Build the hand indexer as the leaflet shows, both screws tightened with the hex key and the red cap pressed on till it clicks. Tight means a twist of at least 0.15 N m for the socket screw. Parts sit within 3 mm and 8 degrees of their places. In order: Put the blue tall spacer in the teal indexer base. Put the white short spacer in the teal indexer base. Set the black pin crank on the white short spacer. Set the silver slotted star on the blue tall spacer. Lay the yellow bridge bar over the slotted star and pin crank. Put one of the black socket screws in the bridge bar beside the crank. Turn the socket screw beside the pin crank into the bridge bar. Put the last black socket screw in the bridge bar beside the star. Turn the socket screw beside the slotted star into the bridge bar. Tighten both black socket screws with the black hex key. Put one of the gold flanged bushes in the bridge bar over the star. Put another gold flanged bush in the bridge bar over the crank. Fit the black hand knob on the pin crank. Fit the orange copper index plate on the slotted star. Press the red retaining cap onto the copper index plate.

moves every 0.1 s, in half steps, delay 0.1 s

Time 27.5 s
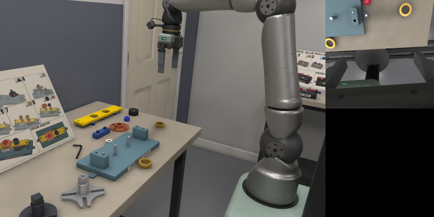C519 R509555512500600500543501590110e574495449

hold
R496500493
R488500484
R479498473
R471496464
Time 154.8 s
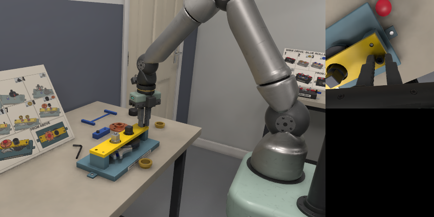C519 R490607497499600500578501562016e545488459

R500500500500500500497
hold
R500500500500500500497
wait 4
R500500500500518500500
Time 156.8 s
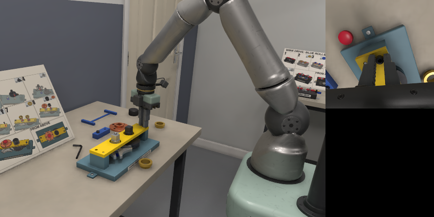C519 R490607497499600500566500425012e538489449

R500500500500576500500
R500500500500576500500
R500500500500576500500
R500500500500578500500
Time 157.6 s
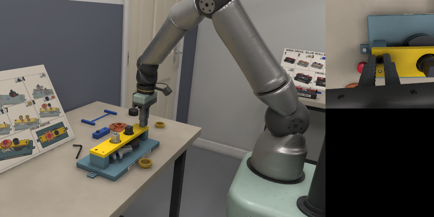C519 R490607497499600500461500408012e532493439

R500500500499558498500
R500500500500528500500
hold
hold
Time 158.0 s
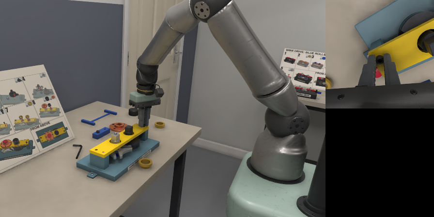C519 R489607497499600500422499438012e529495435

R500500500500500500508
hold
hold
hold
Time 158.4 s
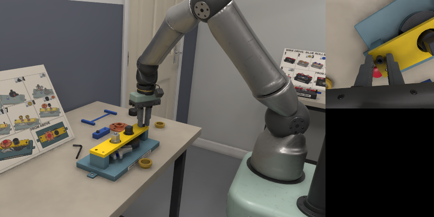C519 R489607497499600500422499438020e529495435

hold
R500500500500474500500
R500500500500426500500
R500500500500394500500
R500500500500384500500
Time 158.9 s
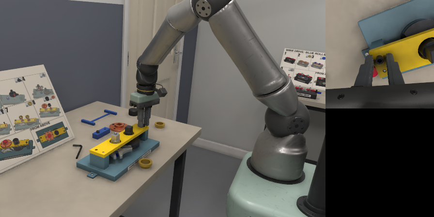C519 R489607497499600500441499419020e530494438

R502500499503384501500
R502498499501384502500
R500500500500384500500
R499500503500384500500
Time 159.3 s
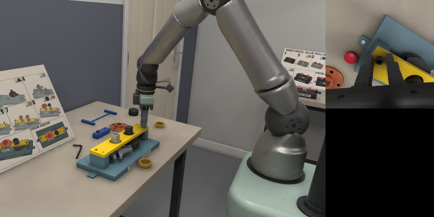C519 R490607497499600500526500403020e536490445

R500500500500384500500
R502498499501384502500
R500500500501386502500
R500500500502384499500
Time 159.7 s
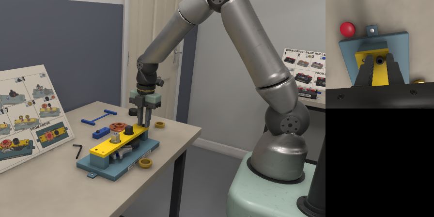C519 R490607497499600500592501460020e540489452

R500500500502384499500
R499500498500384500500
R500500500500412500500
R500500500500460500500
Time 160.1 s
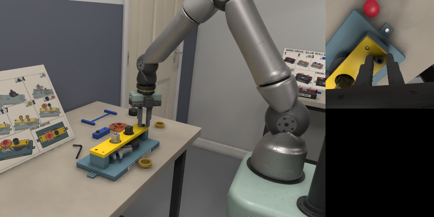C519 R490607497499600500588501547020e544488458

hold
R500500500500500500500
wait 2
R500500500500500500497
R500500500500500500496
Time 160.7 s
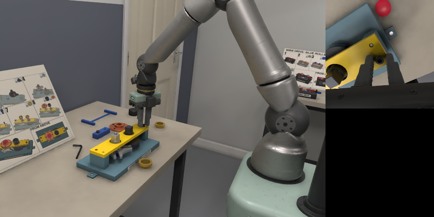C519 R490607498499600500578501562020e545488459

hold
R500500500500500500497
hold
R500500500500500500497
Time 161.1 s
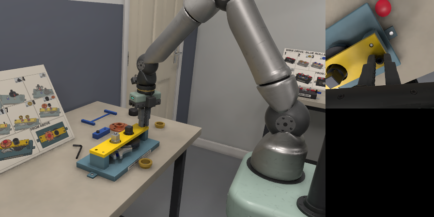C519 R490607498499600500578501562013e545488459

hold
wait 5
R500500500500518500500
R500500500500550500500
R500502500500570500500
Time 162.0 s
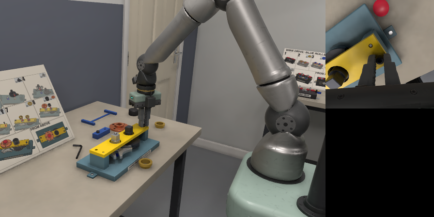C519 R490607498499600500585501553012e545488459

R500502500500576500500
R500500500497578499500
R500500500498578501500
R500500500500578500500
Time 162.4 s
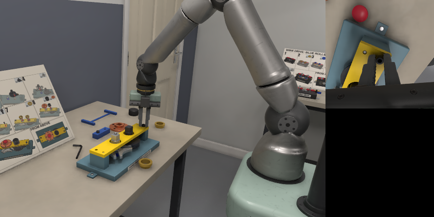C519 R490607497499600499600501497012e542488455

R500500500500578500500
R500500500500576500500
R500500500500576500500
R500500500500576500500
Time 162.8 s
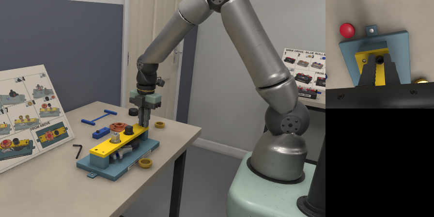C519 R490607497499600500581501441012e540489451

R500500500500576500500
R500500500497576499500
R500500500498578501500
R500500500500578500500
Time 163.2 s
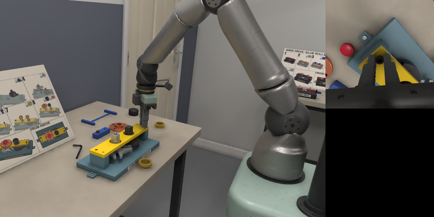C519 R490607497499600499534500406012e537490446

R500500500500578500500
R500500500500576500500
R500500500499576498500
R500500500499576498500
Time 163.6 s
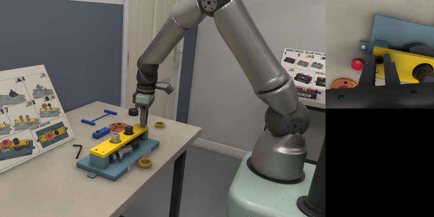C519 R490607497499600500482500402012e533492441

R500500500500576500500
R500500500500578500500
R500500500500560500500
R500500500500526500500
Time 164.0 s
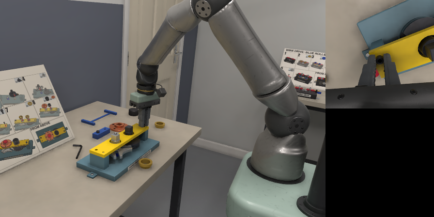C519 R489607497499600500426499433012e530495436

R500500500500506500500
hold
hold
R500500500500500500508
hold
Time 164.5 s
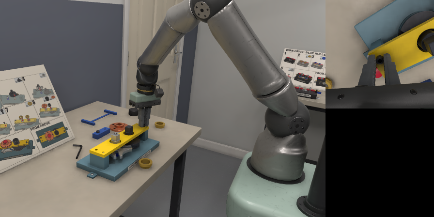C519 R489607497499600500421499438012e529495435

hold
hold
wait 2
R500500500500474500500
R500500500500426500500
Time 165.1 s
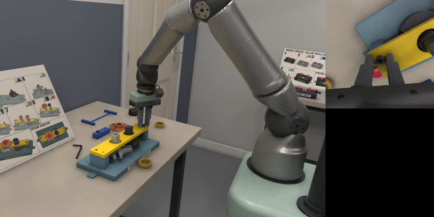C519 R489607497499600500421499438020e529495435

R500500500500394500500
R500500500500384500500
R500500500503384501500
R500498500501384502500
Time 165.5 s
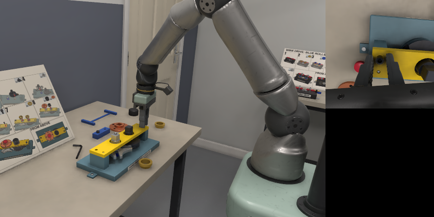C519 R490607497499600499470499405020e533492442

R502500499500384500500
R501500502500384500500
R500500500500384500500
R500500500500384500500
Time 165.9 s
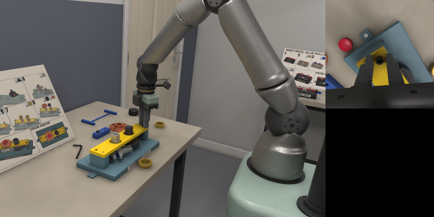C519 R490607497499600500565500424020e538490449

R500500500501384502500
R500500500501384502500
R502500499502386499500
R499500498502384499500
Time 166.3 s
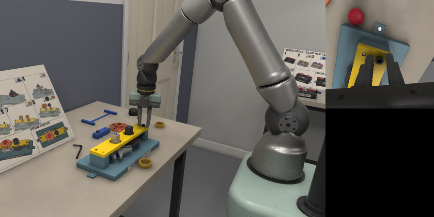C519 R490607498499600500600501504020e542488455

R500500500500412500500
R501500502500460500500
R500500500
hold
